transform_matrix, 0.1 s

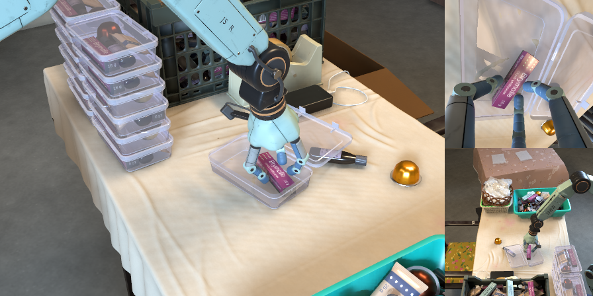R 374 525 33, 11 24 -96, 67 70 25, 32, tips 0 -39 147, 14 9 147, -15 9 147. Camera 565 -308 692, -28 76 -58, 95 32 -4
matrix: -0.731 0.674 0.108 0.374 0.677 0.695 0.241 0.525 0.088 0.249 -0.964 0.033; gripper: 0.032; thumb: 0.000 -0.039 0.147; index: 0.014 0.009 0.147; middle: -0.015 0.009 0.147

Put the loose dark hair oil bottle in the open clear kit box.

matrix: -0.729 0.680 0.085 0.374 0.678 0.699 0.227 0.525 0.095 0.223 -0.970 0.058; thumb: 0.000 -0.038 0.147; middle: -0.016 0.009 0.147
